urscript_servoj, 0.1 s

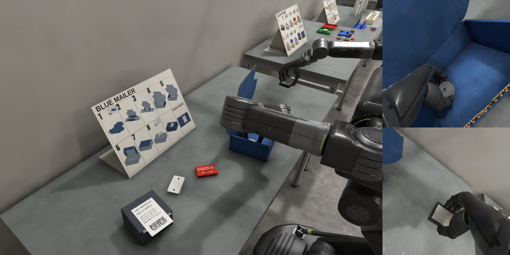R joints 69 93 -70 112 70 -52 32, 432 -463 924, 0 0 -100, 100 -9 0, 49, tips 15 14 124, 20 77 125, 4 78 125, -12 78 121, -28 74 109. L joints 92 6 -117 107 42 -76 113, 413 -57 798, 0 0 -100, -100 7 0, 36, tips 15 -21 124, 21 -69 125, 4 -74 125, -13 -72 121, -27 -70 109. Torso joints 263. Base. Camera 80 826 1550, 48 -64 -60, -80 -61 1
servoj([1.2032, 1.6153, -1.2210, 1.9616, 1.2274, -0.9103, 0.5651]) # right
rq_move(126) # right
set_thumb([0.015, 0.014, 0.124]) # right
set_index([0.020, 0.077, 0.125]) # right
set_middle([0.004, 0.078, 0.125]) # right
set_ring([-0.012, 0.078, 0.121]) # right
set_little([-0.028, 0.074, 0.109]) # right
servoj([1.6106, 0.0967, -2.0360, 1.8695, 0.7366, -1.3225, 1.9790]) # left
rq_move(160) # left
set_thumb([0.015, -0.021, 0.124]) # left
set_index([0.021, -0.069, 0.125]) # left
set_middle([0.004, -0.074, 0.125]) # left
set_ring([-0.013, -0.072, 0.121]) # left
set_little([-0.027, -0.070, 0.109]) # left
set_torso([0.263])
set_base([0.000, 0.000, 0.0000])

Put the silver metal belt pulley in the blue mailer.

rq_move(165) # right
set_thumb([0.015, 0.035, 0.121]) # right
set_index([0.021, 0.065, 0.123]) # right
set_middle([0.004, 0.072, 0.124]) # right
set_ring([-0.012, 0.075, 0.121]) # right
rq_move(196) # left
set_thumb([0.015, -0.020, 0.124]) # left
set_index([0.021, -0.070, 0.125]) # left
set_middle([0.004, -0.075, 0.125]) # left
set_ring([-0.013, -0.073, 0.121]) # left
set_base([0.000, 0.000, -0.0003])
